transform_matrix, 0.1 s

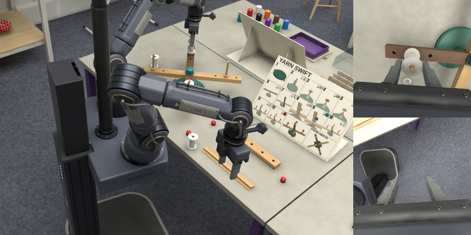R 208 -476 313, 0 0 -100, 0 -100 0, 58. L 558 420 176, 0 0 -100, -48 -88 0, 43. Base. Camera -362 -1153 1260, 36 66 -66, 90 -43 7
right matrix: 1.000 -0.001 0.000 0.208 -0.001 -1.000 0.000 -0.476 0.000 0.000 -1.000 0.313; gripper: 0.058
left matrix: 0.876 -0.483 -0.003 0.558 -0.483 -0.876 -0.002 0.420 -0.001 0.003 -1.000 0.176; gripper: 0.043
base: 0.000 0.000 0.000

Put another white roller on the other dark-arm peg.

right matrix: 1.000 -0.001 0.000 0.208 -0.001 -1.000 -0.002 -0.476 0.000 0.002 -1.000 0.313
left matrix: 0.876 -0.483 -0.002 0.558 -0.483 -0.876 -0.002 0.420 0.000 0.003 -1.000 0.176; gripper: 0.057
